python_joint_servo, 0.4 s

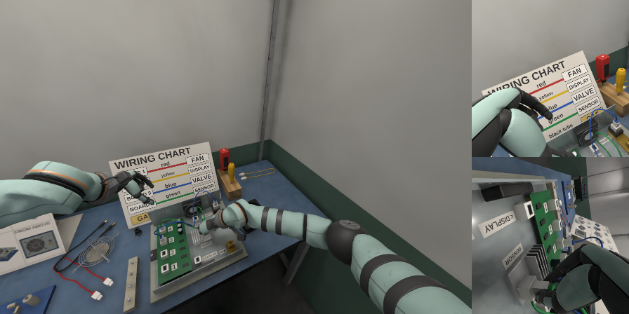R joints 64 18 -75 74 -106 33 103, 474 137 58, 48 29 -83, -42 91 7, 0, tips 12 31 104, 13 49 105, 5 38 53. L joints 39 92 -24 140 83 -79 126, 421 253 312, 21 -43 -88, -90 -43 -1, 33, tips 12 -8 104, 12 -71 105, 5 -36 62. Torso joints 296. Base. Camera 123 5 643, 82 3 -57, 3 -100 0
right.servo_j([1.122, 0.307, -1.313, 1.292, -1.853, 0.569, 1.803])
right.gripper.move(0.000)
right.move_thumb(0.012, 0.031, 0.104)
right.move_index(0.013, 0.049, 0.105)
right.move_middle(0.005, 0.038, 0.053)
left.servo_j([0.679, 1.613, -0.416, 2.449, 1.450, -1.371, 2.196])
left.gripper.move(0.033)
left.move_thumb(0.012, -0.008, 0.104)
left.move_index(0.012, -0.071, 0.105)
left.move_middle(0.005, -0.036, 0.062)
torso.move(0.296)
base.move(0.000, 0.000, 0.000)

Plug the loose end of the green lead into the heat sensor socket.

right.servo_j([1.128, 0.319, -1.313, 1.315, -1.869, 0.573, 1.826])
right.move_thumb(0.016, 0.057, 0.092)
right.move_index(0.018, 0.023, 0.092)
right.move_middle(0.005, 0.038, 0.052)
left.servo_j([0.678, 1.614, -0.417, 2.451, 1.448, -1.371, 2.198])
left.gripper.move(0.034)
left.move_thumb(0.012, -0.007, 0.104)
left.move_index(0.013, -0.071, 0.105)
left.move_middle(0.005, -0.036, 0.063)
